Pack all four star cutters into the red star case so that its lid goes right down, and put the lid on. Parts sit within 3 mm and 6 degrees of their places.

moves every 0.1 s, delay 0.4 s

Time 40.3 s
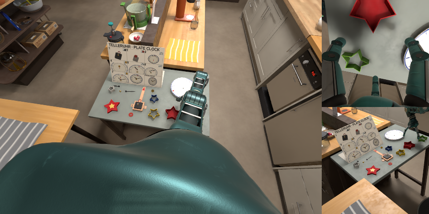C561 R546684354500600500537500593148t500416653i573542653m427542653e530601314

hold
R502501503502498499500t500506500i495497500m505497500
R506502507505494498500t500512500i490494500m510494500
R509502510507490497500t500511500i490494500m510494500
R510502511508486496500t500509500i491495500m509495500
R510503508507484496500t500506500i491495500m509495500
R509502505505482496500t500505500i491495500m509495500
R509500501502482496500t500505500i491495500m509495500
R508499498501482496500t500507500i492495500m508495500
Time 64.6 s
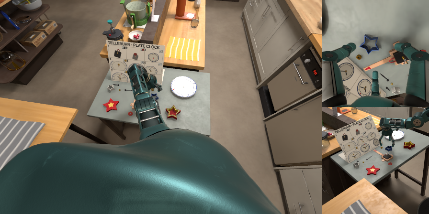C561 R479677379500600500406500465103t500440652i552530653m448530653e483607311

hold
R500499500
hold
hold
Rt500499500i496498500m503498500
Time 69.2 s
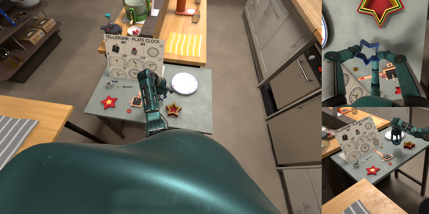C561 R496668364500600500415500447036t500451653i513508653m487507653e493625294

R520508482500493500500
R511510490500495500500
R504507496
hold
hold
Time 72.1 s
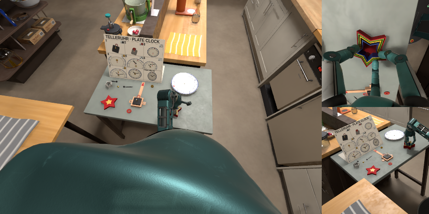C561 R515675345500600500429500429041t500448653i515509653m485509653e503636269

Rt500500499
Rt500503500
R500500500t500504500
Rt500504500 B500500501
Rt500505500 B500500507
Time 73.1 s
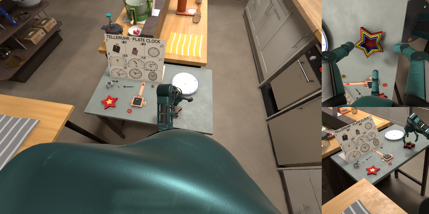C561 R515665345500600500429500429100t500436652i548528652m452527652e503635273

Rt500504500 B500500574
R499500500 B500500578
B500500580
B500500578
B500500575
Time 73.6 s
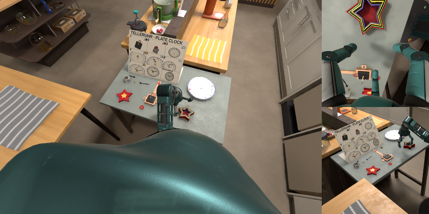C561 R515665344500600500430500429095t500442652i548528652m452528652e504635272

B500500568
B500500560
B500500550
R501500500 B500500538
B500500524
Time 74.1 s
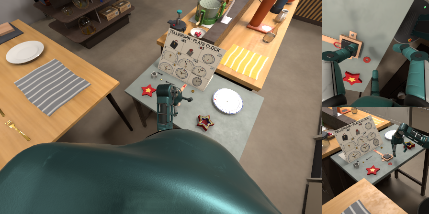C561 R515665345500600500430500429094t500444652i548528652m452528652e504635272

R502500499 B501500511
B508500512
B521500526
R500501502 B536501545
B546502559
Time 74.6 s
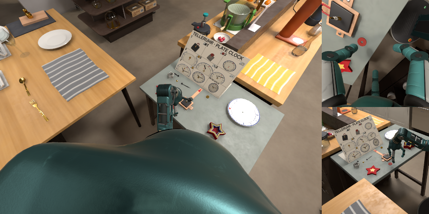C561 R515665345500600500430500429094t500444652i548528652m452528652e503635272

R500503506 B551503565
B548503561
B540502550
B526501532
B511500514
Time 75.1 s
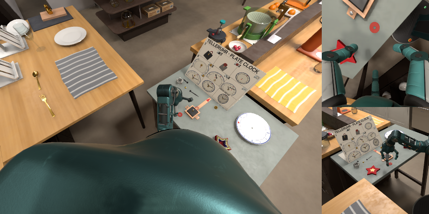C561 R515664345499600500430500429094t500444652i548528652m452528652e503636270

R501498496
R501498496
hold
hold
hold
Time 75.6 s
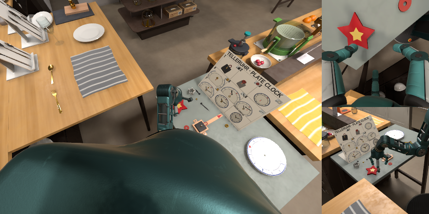C561 R515665344500600500430499429094t500444652i548528652m452528652e503635271

hold
hold
R501499500i499499500m501500500
R508500508t500506500i494497500m506497500
R516502518500501500500t500512500i489494500m510494500
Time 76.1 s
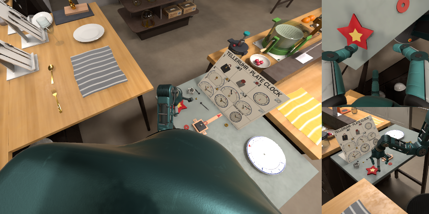C561 R515665344500600500430500429094t500444652i548528652m452528652e503635272

R525504528500502500500t500512500i489494500m511494500
R531505534500503500500t500512500i490494500m510494500
R534505537500503500500t500504499i495497499m506497499
R534504537501503500500t500514497i482490495m518490495
R533504537501503499500t500502500i498499500m502499500
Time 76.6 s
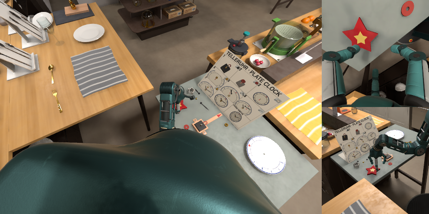C561 R518665348500600500429500429084t500450652i543525652m457525652e504635276

R533505537501503499500t500510498i488493497m512493497
R534506537t500496502i506504503m493504503
R534507535501502500500
R529510530501503500500
R522514523
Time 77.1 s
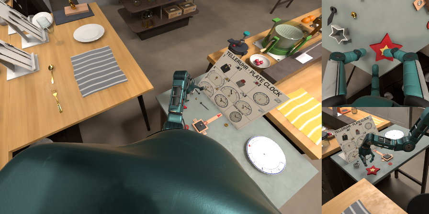C561 R536668368499600499426499433049t500465651i528516650m472516651e511626292

R513516515t500499500m499501500
R505514509501501499500
R501508504
R500503501
hold
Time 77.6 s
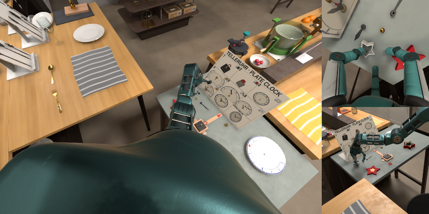C561 R551673383499600499423499436059t500462653i532519653m467519653e520612308

hold
R500500500t500486500i489494500m511494500
hold
hold
hold
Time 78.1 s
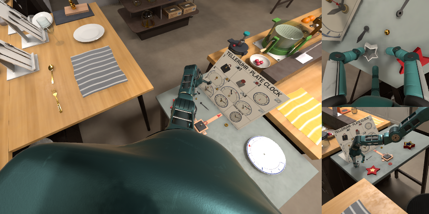C561 R552676385500600500423500437059t500462653i533519653m467519653e521609311

hold
hold
hold
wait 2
R499506502t500505500i495497500m505497500
R499511503500501500500
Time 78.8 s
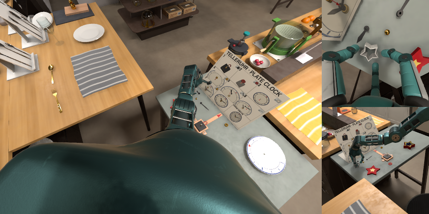C561 R552676385500600500423500437052t500448652i522513653m477513653e521609311

R499510502t500505500i495497500m505497500
R499507500t500505500i495497500m505497500
Rt500505500i495497500m505497500
Rt500505500i495497500m505497500
R500500500t500505500i495497500m505497500
Rt500505500i495497500m505497500
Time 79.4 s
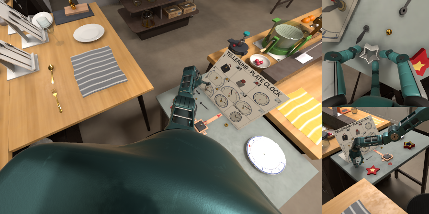C561 R551680385500600500422500437041t500453653i517510653m482510653e521607312

Rt500505500i495497500m505497500
Rt500502499i497498498m503498498
hold
R500500500t500501499
R500495500
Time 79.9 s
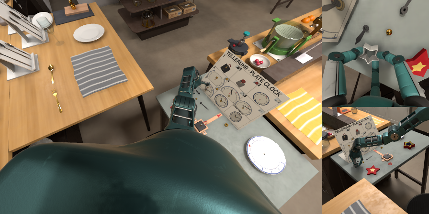C561 R551680385500600500422500437028t500460653i511506654m488507654e521607313

R500490500
R499483500
R499480500
R499483501
R500490500
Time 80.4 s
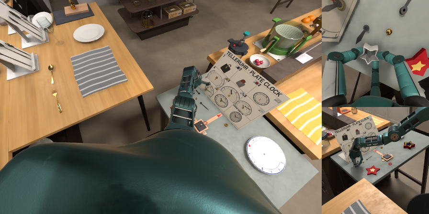C561 R551679385500600500422500437027t500460652i511506653m489507653e521607312

R500496500
hold
hold
R501485498500502500500
R502471494500504500500
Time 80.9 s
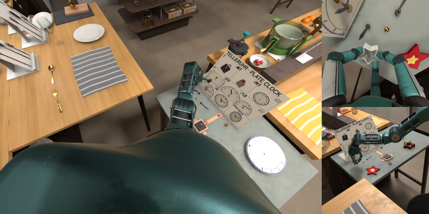C561 R551672386500600500422500437027t500460652i511506653m489507653e520609311

R506465481500507500500
R509470466500508500500
R513479453500508500500
R515489446499508501500
R514497444499509501500
R512500446499509500500
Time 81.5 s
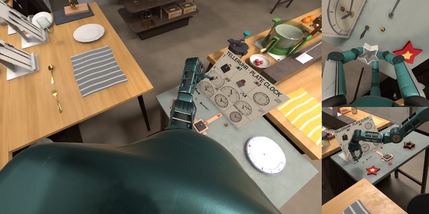C561 R552662382500600500419500442027t500460652i511506653m489506653e520611308

R513501446498508500500
R515501445498508500500
R515501443499509500500
R514502442499509500500
R513501442499508500500
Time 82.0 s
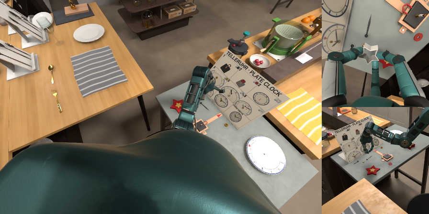C561 R558656357500600502411500454027t500460652i511506653m489506653e520625292

R513501443499508500500
R514502446499509500500
R515502449499509500500
R515501449499508500500
R515500447499508500500
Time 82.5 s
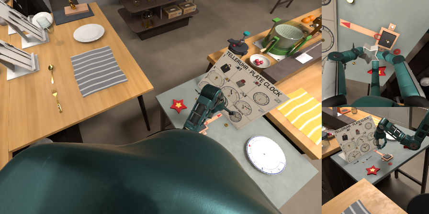C561 R565657331500600501406500467027t500460652i511506653m489506653e519633274

R515500446499508500500
R514500446499508500500
R514500445499508500500
R515501444500509500500
R513506445500509500500
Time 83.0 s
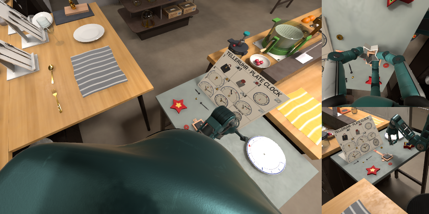C561 R574657300500600501401500483027t500460652i511506653m489506653e517637260

R511513449499508500500
R508523462499507499500
R505531477499507499500
R502531489499505500500
R501524496499503500500
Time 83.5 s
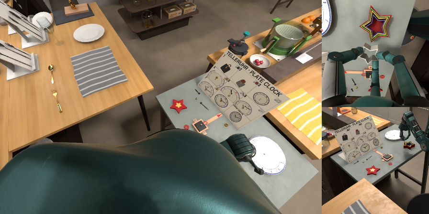C561 R581658271499600501400499498027t500460652i511506653m489506653e514638252

R501513499499502499500
hold
hold
hold
hold
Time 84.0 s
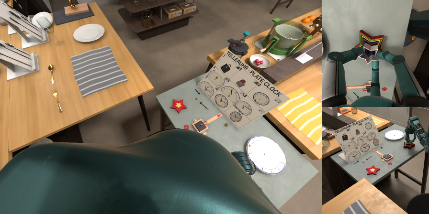C561 R584671260499600500400499508027t500460652i511506653m489506653e507639248

R500502503
R501505505
R501507504
R501507501501501500500
R501507499
R501506499
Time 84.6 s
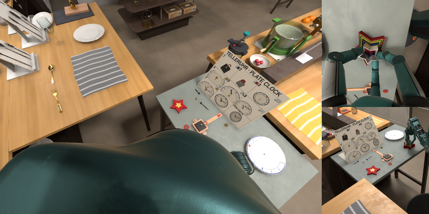C561 R584672260500600500400500509027t500460652i511506653m489506653e506639248

hold
R500501500
hold
hold
hold
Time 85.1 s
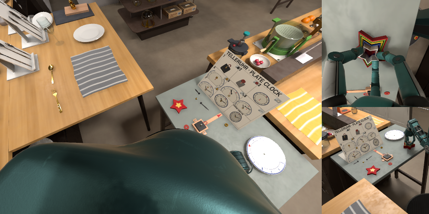C561 R584676261500600501400500510027t500460652i511506653m489506653e506639248

R501499500t500501500i499499500m501499500
R501498500t500499500i499500500m501500500
R501498500i501500500m499500500
R500498500t500498500i502501500m498501500
R500498500t500498500
R500498500t500497500i503502500m497502500
R499498500t500492500i512507499m488507499
R499497501t500487500i521512499m479512499
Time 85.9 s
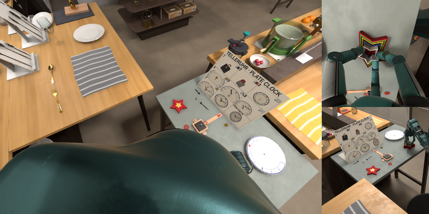C561 R585676261500600501400500510029t500459652i511506653m488507653e506639248

Rt500483500i526515500m474515500
Rt500482500i525514500m476514500
Rt500482500i521512500m479512500
Rt500485500i516509500m484509500
Rt500493500
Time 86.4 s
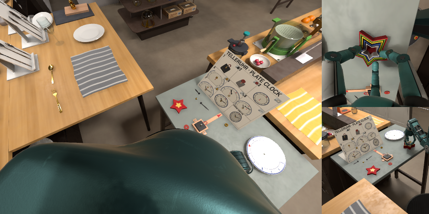C561 R584675261500600501400500510050t500450652i522512652m478513652e506639248

Rt500499500
R500497500t500503500
R499486502500499500500t500504500
R496474506500497500500t500505500
R490467517500496500500t500505500
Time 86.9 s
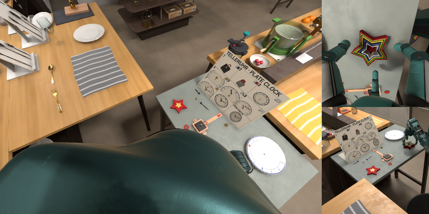C561 R585674261500600501400500510110t500426653i550529653m449529653e507639248

R484468529500495500500t500505500
R477479540500495501500t500504500
R472491546500495501500t500504500
R472498548500496501500t500504500
R474501547500496501500
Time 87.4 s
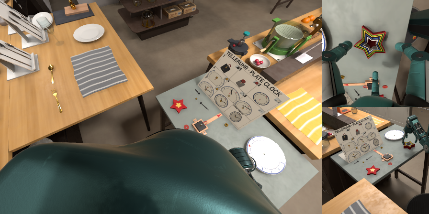C561 R583665264500600501400500507111t500432653i553531653m447531653e509639249

R475501547500495500500
R473501548500495500500
R470500549501495501500
R469500549501495501500
R470499548501495501500
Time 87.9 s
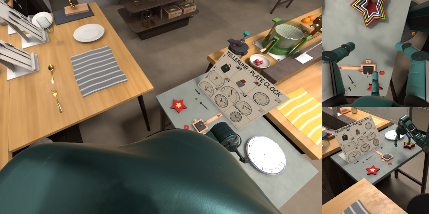C561 R570660286500600500400500498107t500438653i553531653m447531653e509639252

R471499548501495501500
R473500548500495501500
R475501548500495500500
R473502547501495500500
R471503547501495501500
